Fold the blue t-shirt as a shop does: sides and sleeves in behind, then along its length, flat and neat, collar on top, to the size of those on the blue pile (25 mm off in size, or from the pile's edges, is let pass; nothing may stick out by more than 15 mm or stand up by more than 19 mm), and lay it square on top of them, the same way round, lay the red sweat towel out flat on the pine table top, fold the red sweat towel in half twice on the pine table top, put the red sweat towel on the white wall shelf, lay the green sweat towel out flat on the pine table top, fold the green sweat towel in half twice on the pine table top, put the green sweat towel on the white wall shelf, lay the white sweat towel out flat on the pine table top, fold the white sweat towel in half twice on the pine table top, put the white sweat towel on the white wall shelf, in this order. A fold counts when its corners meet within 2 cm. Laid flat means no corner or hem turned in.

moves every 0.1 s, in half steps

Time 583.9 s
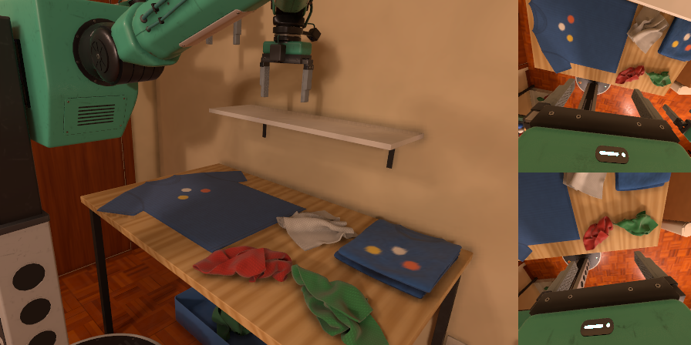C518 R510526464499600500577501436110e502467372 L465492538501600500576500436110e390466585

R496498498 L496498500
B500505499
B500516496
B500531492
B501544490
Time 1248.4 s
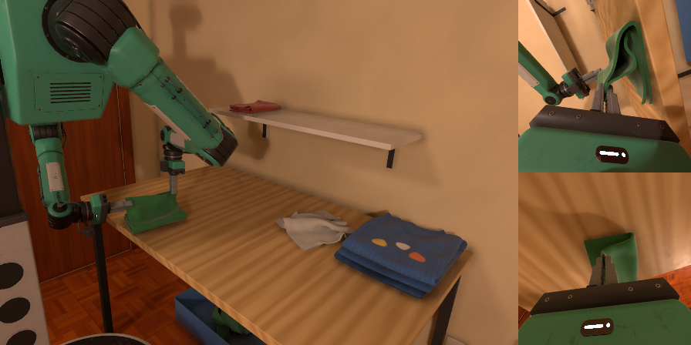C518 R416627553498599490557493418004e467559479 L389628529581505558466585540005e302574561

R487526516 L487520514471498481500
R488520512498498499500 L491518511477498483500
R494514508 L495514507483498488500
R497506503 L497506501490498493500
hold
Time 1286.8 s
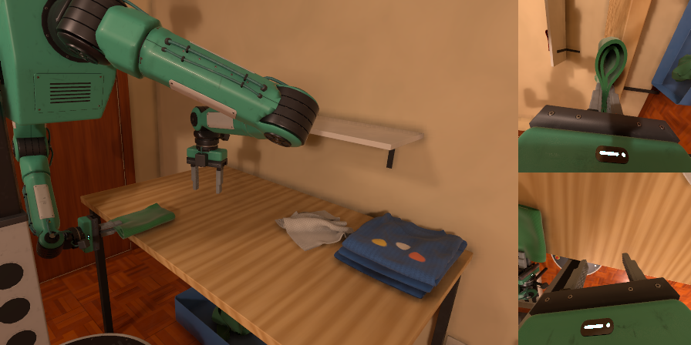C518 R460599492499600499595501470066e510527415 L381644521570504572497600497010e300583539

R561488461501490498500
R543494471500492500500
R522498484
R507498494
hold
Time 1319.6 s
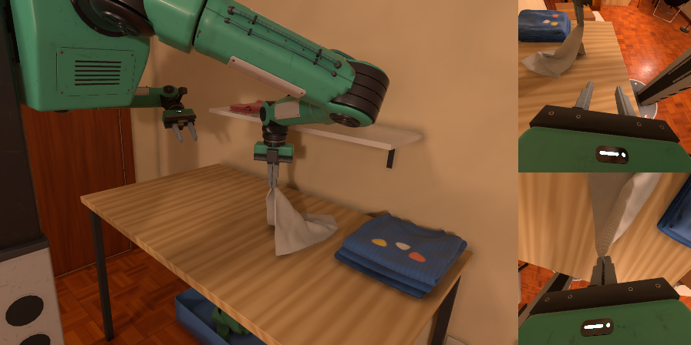C518 R506592493500600500599500487002e538514407 L437571545546558432416504446042e322540556

R462434497500468500500e510466517
R461432498499466502500
R461430498499466502500
R463428499498468499500
R463426499498468499500
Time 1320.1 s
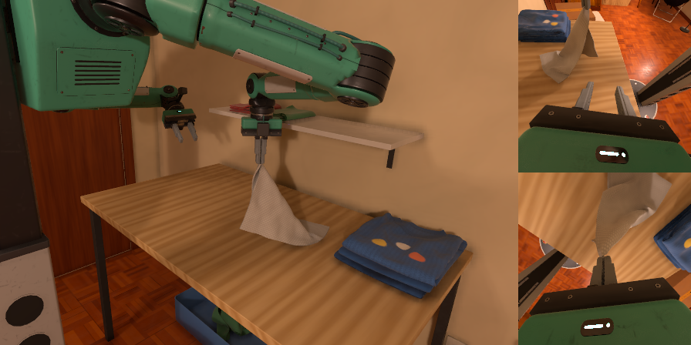C518 R496573493500600500598500518002e540506411 L437571545546558432416504446042e322540556

R463426499500470500500
R463424499500470500500
R465424500499472502500
R467422501499472502500e502460529
R467420501500470500500e502456529
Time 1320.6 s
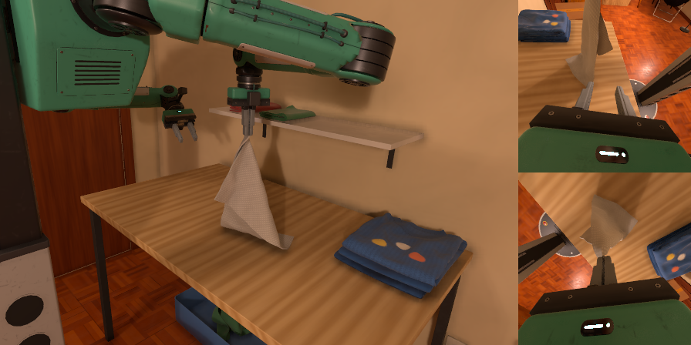C518 R487553493500600500590500544002e542497417 L437571545546558432416504446042e322540556

R467416501500470500500e499458532
R468418499500472500500e497458531
R468416499500472500500
R468418499500472500500
R474430500499476502500
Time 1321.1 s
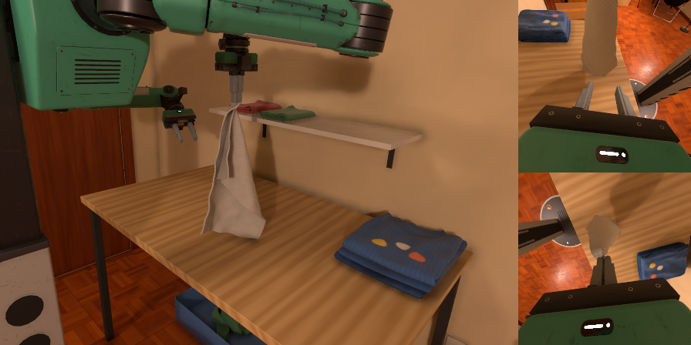C518 R478530494500600500575500567002e541485426 L437571545546558432416504446042e322539556

R483450499499484502500
R492474499500492500500
hold
R499498497
hold
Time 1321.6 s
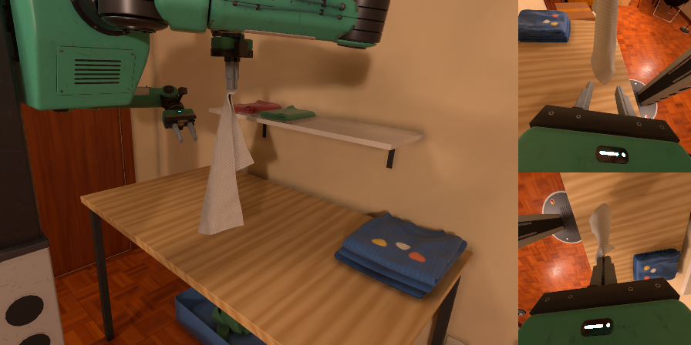C518 R476524494500600500569500572002e541481428 L437571545546558432416504446042e322539556

hold
hold
R500498496
R502498495
R502498495500498500500
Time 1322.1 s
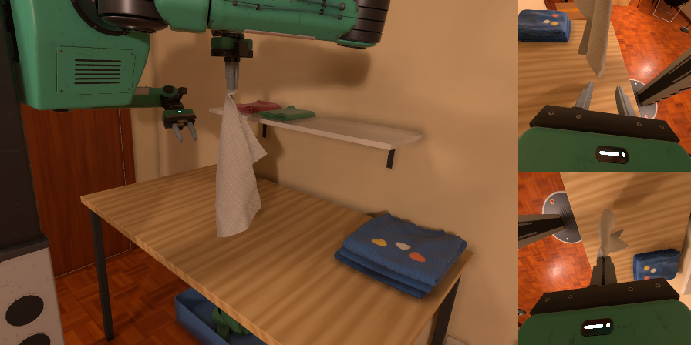C518 R476524494500600500569500572002e541481428 L437571545546558432416504446042e322539556

hold
hold
hold
hold
hold
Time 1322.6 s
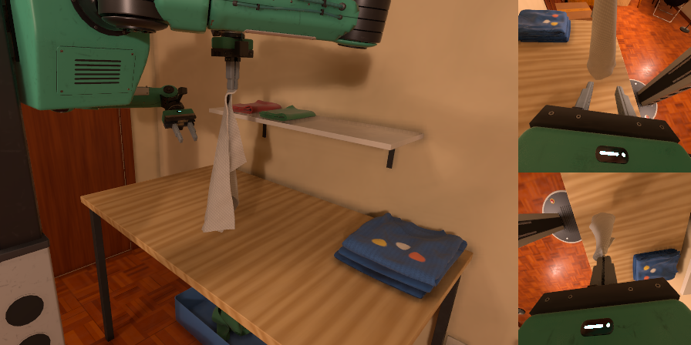C518 R476524494500600500569500572002e541481428 L437571545546558432416504446042e322539556

hold
hold
hold
hold
hold
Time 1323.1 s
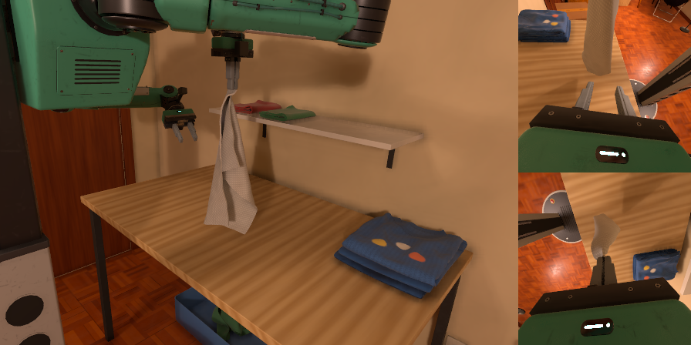C518 R476524494500600500569500572002e541481428 L437571545546558432416504446042e322539556

hold
hold
hold
hold
hold
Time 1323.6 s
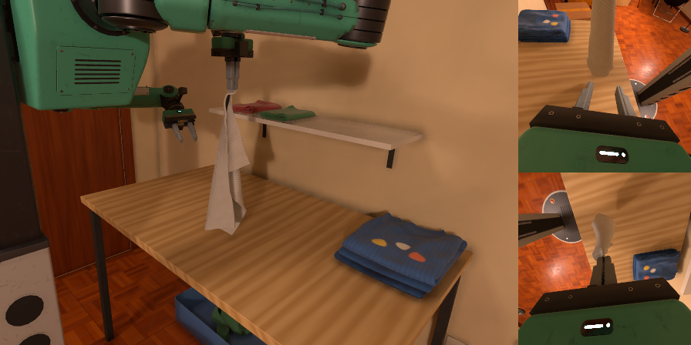C518 R476524494500600500569500572002e541481428 L437571545546558432416504446042e322539556

hold
hold
hold
hold
hold
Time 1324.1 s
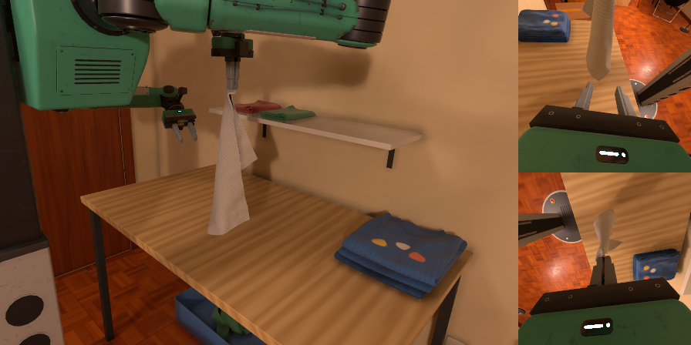C518 R476524494500600500569500572002e541481428 L437571545546558432416504446042e322539556

hold
hold
hold
hold
hold
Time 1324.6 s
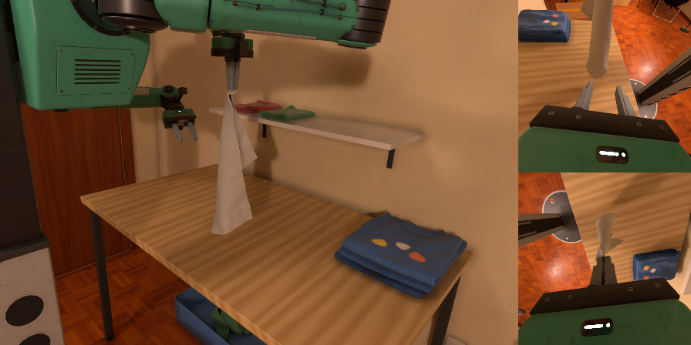C518 R476524494500600500569500572002e541481428 L437571545546558432416504446042e322539556

hold
hold
hold
hold
hold
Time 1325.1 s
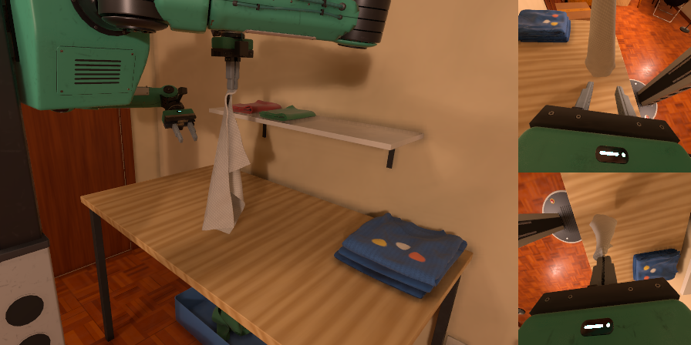C518 R476524494500600500569500572002e541481428 L437571545546558432416504446042e322539556

hold
hold
hold
hold
hold
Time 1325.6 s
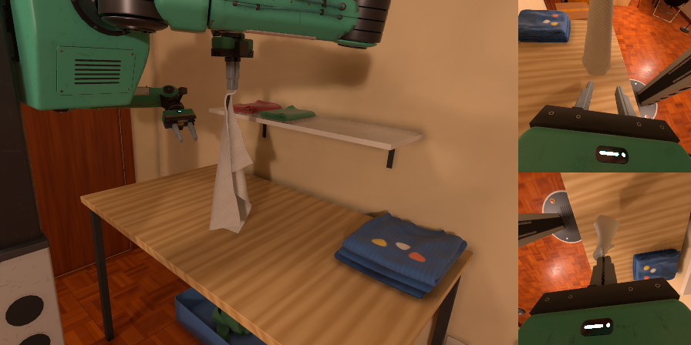C518 R476524494500600500569500572002e541481428 L437571545546558432416504446042e322539556

hold
hold
hold
hold
hold
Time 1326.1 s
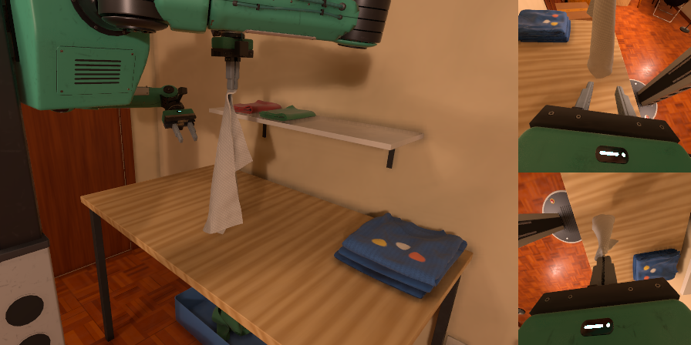C518 R476524494500600500569500572002e541481428 L437571545546558432416504446042e322539556

hold
hold
hold
hold
hold
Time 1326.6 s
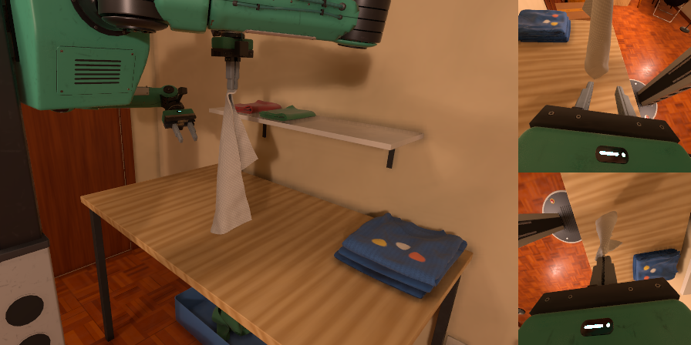C518 R476524494500600500569500572002e541481428 L437571545546558432416504446042e322539556

hold
hold
hold
hold
hold
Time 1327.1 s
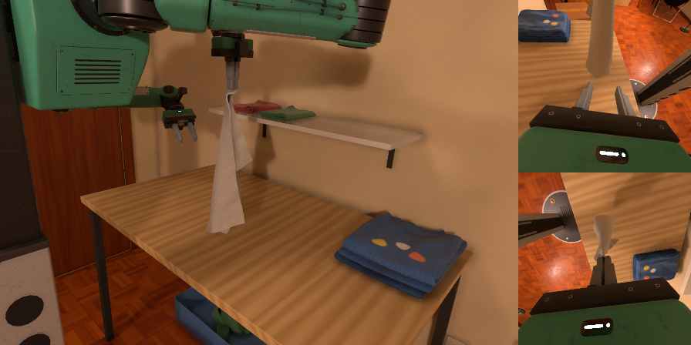C518 R476524494500600500569500572002e541481428 L437571545546558432416504446042e322539556

hold
hold
hold
hold
hold
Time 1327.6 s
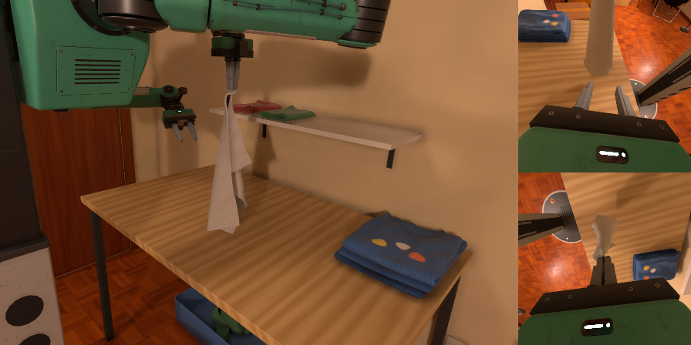C518 R476524494500600500569500572002e541481428 L437571545546558432416504446042e322539556

R499500497500494500500
R499500497500484500500
R499498497500476500500
R499498497500470500500
R500498496500468500500
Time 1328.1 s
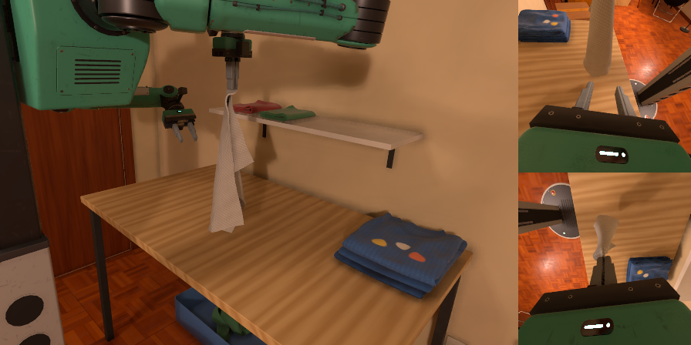C518 R476524494500600499556500583002e541482428 L437571545546558432416504446042e322539556

R500498496500468500500
R499498497500468500500
R499498497500466500500
R499498497500466500500
R499498497500468500500
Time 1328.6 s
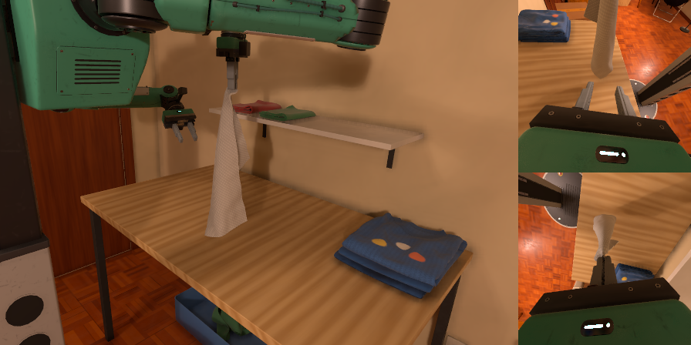C518 R476524494500600499528501596002e541482428 L437571545546558432416504446042e322539556

R500498496500468500500
R500498496500466500500
R499498497500466500500
R499498497500468500500e500496500
R499498497502468501500
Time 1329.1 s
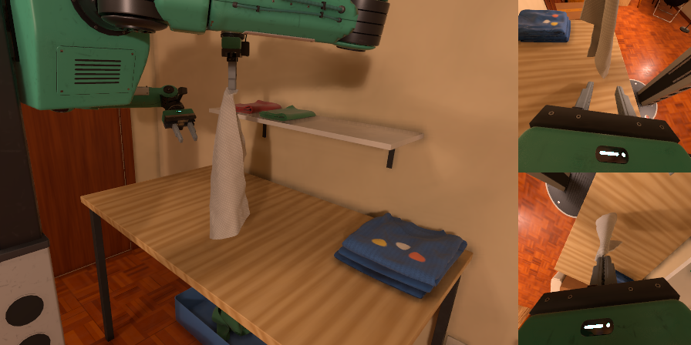C518 R476524494500600499498501600002e541482428 L437571545546558432416504446042e322539556

R499498497502466501500
R500500496500466500500
R502498496500468500500 L499498497
R499498497500468500500
R499498497500466500500
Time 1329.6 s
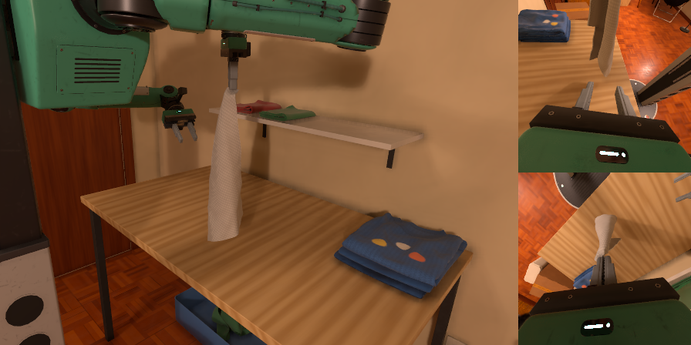C518 R476524494500600500467500594002e541482428 L437571545546558432416504446042e322539556

R499498497500466500500
R499498497500468500500
R499498497500468500500
R499498497501468498500
R500498496501468498500
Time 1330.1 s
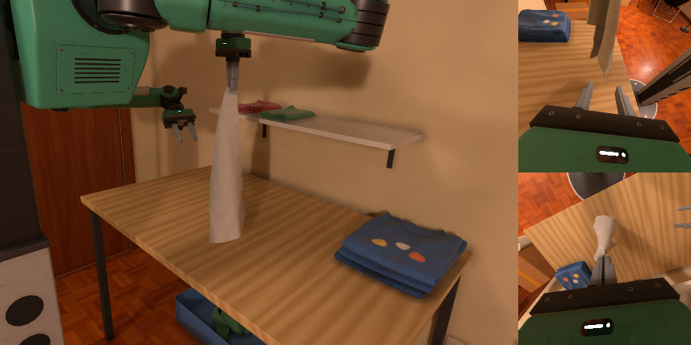C518 R476524494500600500440500580002e541483428 L437571545546558432416504446042e321539556

R500498496500466500500
R501498498500466500500
R501498498500468500500
R499498497500474500500
R500500496500482500500
